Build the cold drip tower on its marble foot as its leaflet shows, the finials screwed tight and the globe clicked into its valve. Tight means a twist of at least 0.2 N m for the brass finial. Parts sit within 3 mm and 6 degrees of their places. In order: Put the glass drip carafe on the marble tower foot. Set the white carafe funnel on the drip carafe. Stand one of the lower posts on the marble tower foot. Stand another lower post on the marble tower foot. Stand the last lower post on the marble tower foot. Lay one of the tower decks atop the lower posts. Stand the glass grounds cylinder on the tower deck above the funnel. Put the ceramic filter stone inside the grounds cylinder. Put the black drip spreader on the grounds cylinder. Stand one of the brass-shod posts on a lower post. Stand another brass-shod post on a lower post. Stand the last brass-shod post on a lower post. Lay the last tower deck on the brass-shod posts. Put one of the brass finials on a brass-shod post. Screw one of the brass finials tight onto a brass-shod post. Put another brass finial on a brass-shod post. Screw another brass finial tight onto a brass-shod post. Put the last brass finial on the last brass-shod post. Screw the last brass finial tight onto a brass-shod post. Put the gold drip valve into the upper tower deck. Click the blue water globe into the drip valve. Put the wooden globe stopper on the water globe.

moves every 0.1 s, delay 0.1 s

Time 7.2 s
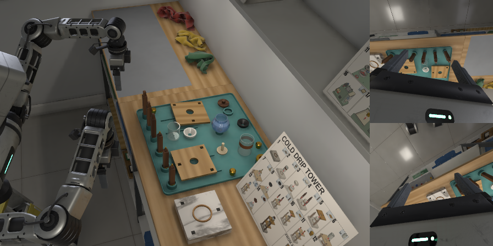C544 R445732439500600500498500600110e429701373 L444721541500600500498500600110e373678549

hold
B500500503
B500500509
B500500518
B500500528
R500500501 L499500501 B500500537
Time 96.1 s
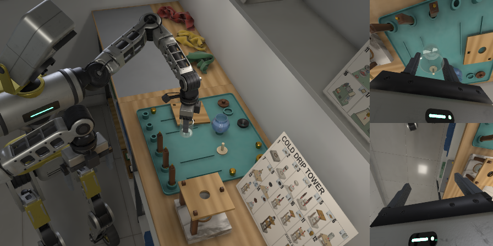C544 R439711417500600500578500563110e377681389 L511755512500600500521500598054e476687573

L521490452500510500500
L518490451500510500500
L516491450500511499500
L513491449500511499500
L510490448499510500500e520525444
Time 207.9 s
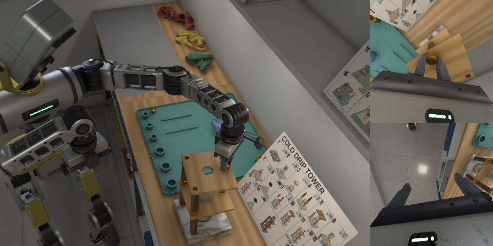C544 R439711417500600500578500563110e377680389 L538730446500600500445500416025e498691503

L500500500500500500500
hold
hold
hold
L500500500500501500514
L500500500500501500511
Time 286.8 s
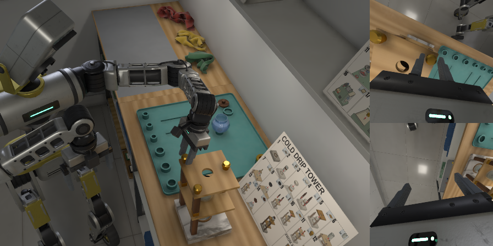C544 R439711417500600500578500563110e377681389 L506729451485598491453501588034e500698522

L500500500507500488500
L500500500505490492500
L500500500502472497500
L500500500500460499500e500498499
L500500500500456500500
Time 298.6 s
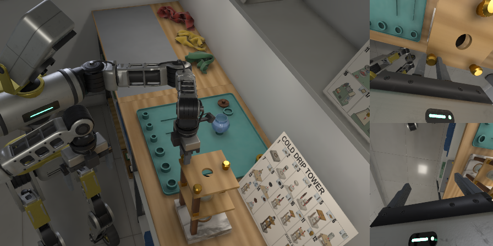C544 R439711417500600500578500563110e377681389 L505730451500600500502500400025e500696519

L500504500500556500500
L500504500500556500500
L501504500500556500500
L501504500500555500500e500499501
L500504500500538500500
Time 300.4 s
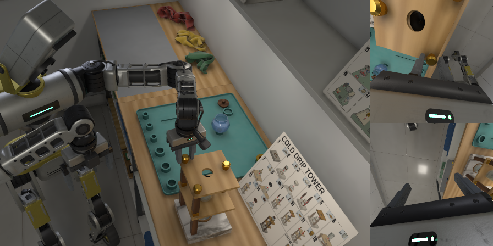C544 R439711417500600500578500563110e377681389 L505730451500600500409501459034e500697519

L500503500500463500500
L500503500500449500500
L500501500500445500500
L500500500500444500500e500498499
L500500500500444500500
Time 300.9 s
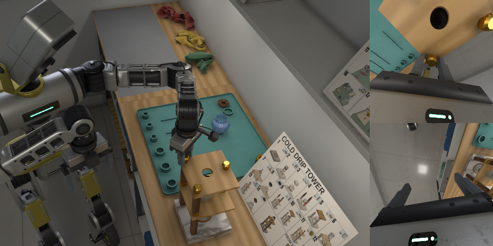C544 R439711417500600500578500563110e377680389 L506731451500600501473501404034e500697519

L500499500500445500500
L500499500500445500500e500498499
L500500500500444500500
L500500500500444500500
L500500500500445500500e500498500
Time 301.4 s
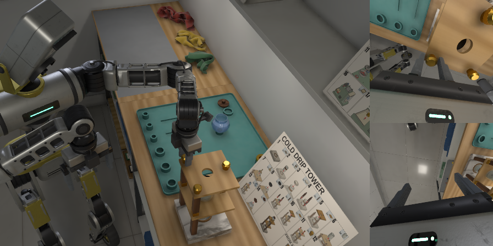C544 R439711417500600500578500563110e377680389 L505730451500600500562500422034e500697520

L500499500500445500500
L500499500500444500500
L500500500500444501500
L500500500500445501500e500498500
L500499500500445500500
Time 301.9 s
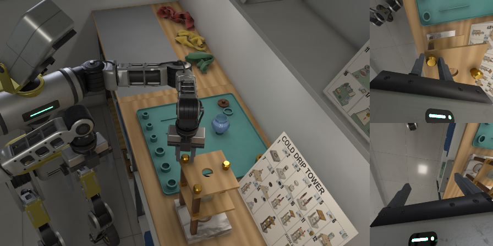C544 R439711417500600500578500563110e377680389 L505730451499600500599501514034e500696520

L500499500500444500500
L500500500500444500500e500498500
L500500500500445500500
L500500500500445500500
L500500500500444500500e500499500
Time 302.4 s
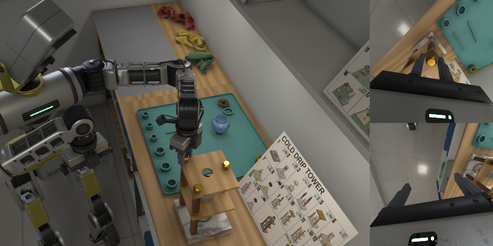C544 R439711417500600500578500563110e377680389 L505730451500600499538501592034e500696520

L500499500500444500500
L500499500500445500500
L500500500500445500500e499496502
L500500500500444500500
L500499500499444500500
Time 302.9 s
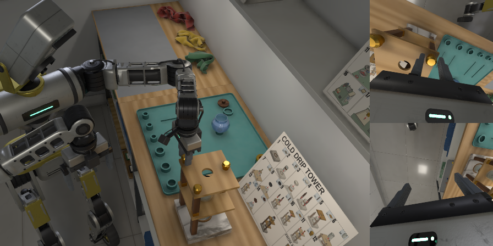C544 R439712417500600500578500563110e377681389 L506730451501600500431500572034e500694520

L500499500499459500500
L500500501500482500500
hold
hold
L500500500500500500466
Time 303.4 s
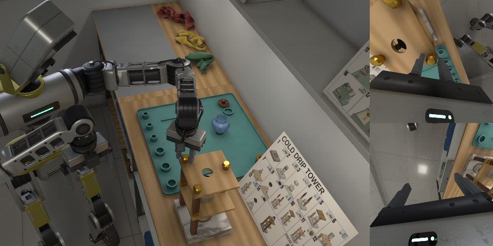C544 R439711417500600500578500563110e377681389 L506729451501600500410501543034e500695520

hold
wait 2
L500501500
L500503500
L500504500500505500500
L500505500500525500500
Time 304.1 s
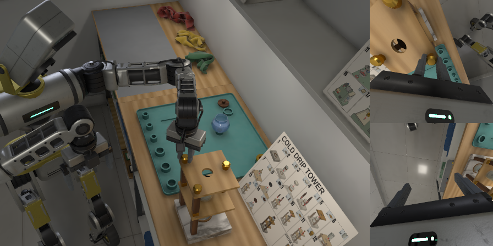C544 R439711417500600500578500563110e377681389 L505729451501600500411501545025e500695520

L500505500500546500500
L500505500500555500500e500501502
L500505500500556500500e500499502
L500505500500556500500
L500505500500556500500
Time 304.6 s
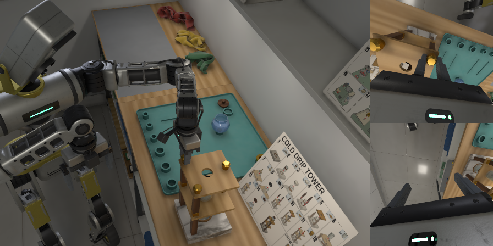C544 R439711417500600500578500563110e377681389 L505729451500600499495501600025e500695521

L500505500500557500500
L500505500500557500500
L500505500500556500500
L500505500501556500500e500500500
L500505500501556500500e500499500
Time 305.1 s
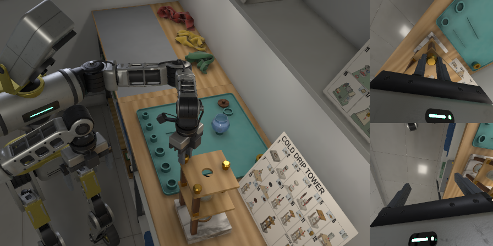C544 R439711417500600500578500563110e377681389 L505729451500600499584501555025e500696520

L500505501501556500500e500501500
L500505501501557500500e500502501
L500505501501557500500
L500505500501556500500
L501505501501556500500
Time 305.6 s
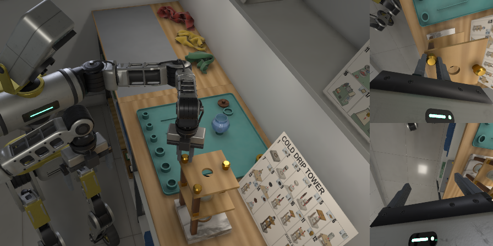C544 R439711417500600500578500563110e377681389 L505729451500600500594500465025e500696520

L501505501501556500500
L501505501501556500500e500500501
L501505500501557500500
L501505501500557500500
L501505501500556500500
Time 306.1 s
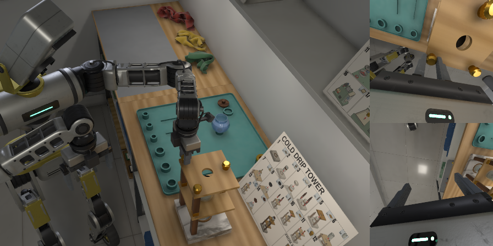C544 R439711417500600500578500563110e377680389 L505730451500600500517500401025e500697519

L501505500501556500500
L501505500501556500500e500501499
L501505500500556500500e500499501
L501505500500556500500e500500502
L501505500500551500500
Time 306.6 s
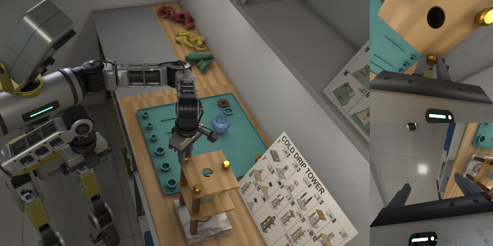C544 R439711417500600500578500563110e377680389 L505730451500600500424500435025e500697519

L501505500500531500500
L501505500500512500500
hold
hold
L501501500
hold
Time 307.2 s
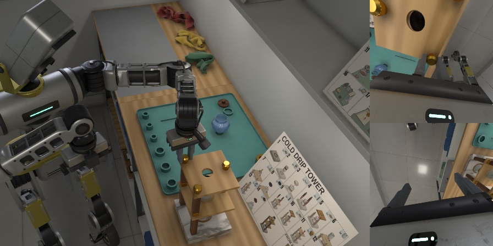C544 R439711417500600500578500563110e377680389 L506730451500600500409500459025e500697520

hold
hold
L500500500
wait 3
L500500500500500500515
L500500500500500500509
L500500500500499500500
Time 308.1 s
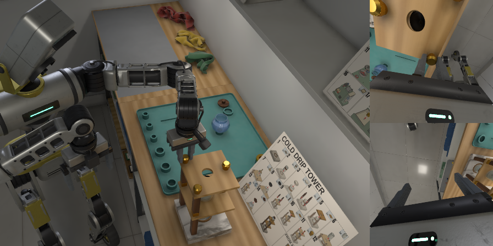C544 R439711417500600500578500563110e377680389 L506730451500600500409500459035e500697520

L500502500501484500500
L500504500501464500500
L500503500500452499500
L500501500500449499500
L500500500500449500500e500499500
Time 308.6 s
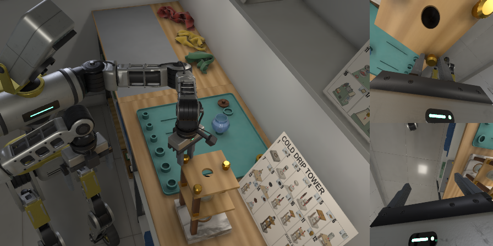C544 R439711417500600500578500563110e377680389 L506730451501600501452501412034e500698519

L500500500500449500500
L500500500500449500500
L499500500500449500500e500498500
L500500500500449500500
L500499500500449500500
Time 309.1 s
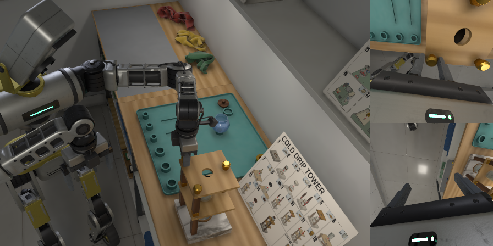C544 R439711417500600500578500563110e377680389 L506730451500600501544501410034e500697519

L500500500500448500500
L500500500500448500500e500498500
L500500500500449500500
L500499500500449500500
L500499500500449500500
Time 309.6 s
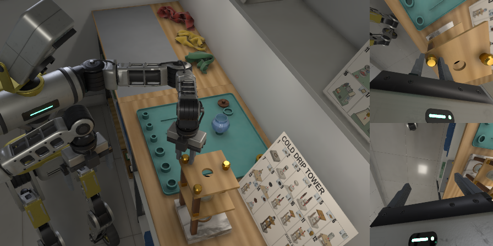C544 R439711417500600500578500563110e377680389 L506730451500600500597501476034e500697520

L500499500500449500500e499497503
L500500500500449500500
L500499500500449500500
L500499499499449500500
L500500500500448500500
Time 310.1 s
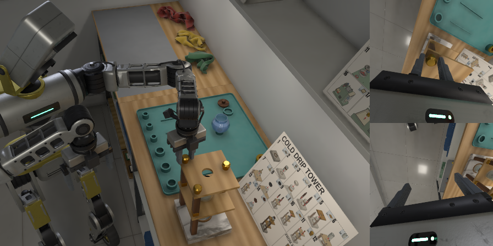C544 R439711417500600500578500563110e377681389 L505730451500600500576501565034e500696520

L500500500500448500500e500496502
L500500500500449500500
L500500500500449500500
L500500500500450500500
L500499500500464500500
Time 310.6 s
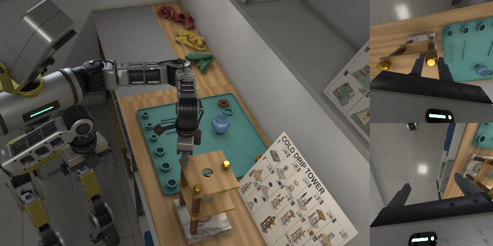C544 R439712417500600500578500563110e377681389 L506730451500600500480500598034e500695520

L500500500500484500500
L500500500
hold
L500500500500501500466
hold
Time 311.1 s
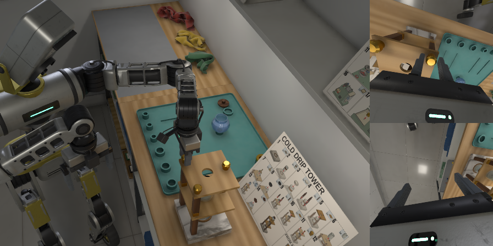C544 R439711417500600500578500563110e377681389 L506730451500600500467500594025e500696520

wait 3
L500501500
L500504500
L500504500500515500500
L500504500500536500500
L500504500500549500500e500501502
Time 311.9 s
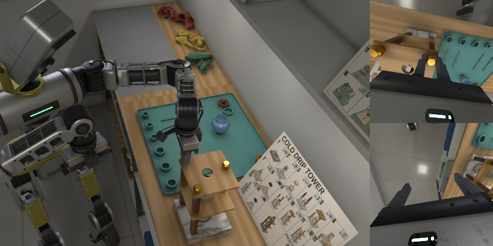C544 R439711417500600500578500563110e377680389 L506730451501600500491501600025e500696520

L500504500500552501500e500500501
L500504500500552501500e500501501
L500505500500552501500e500502502
L500505500500552500500
L500505500500552500500
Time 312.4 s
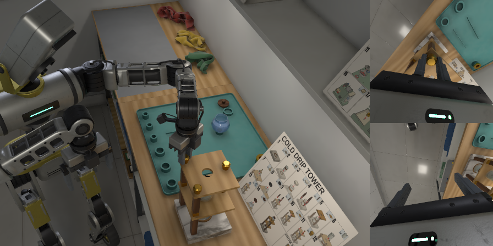C544 R439711417500600500578500563110e377680389 L505730451500600499583500556025e500696520

L500505500500553501500
L500505500501553501500
L500505500501552500500
L500505501500552500500e500500501
L500505501501552500500e500499501
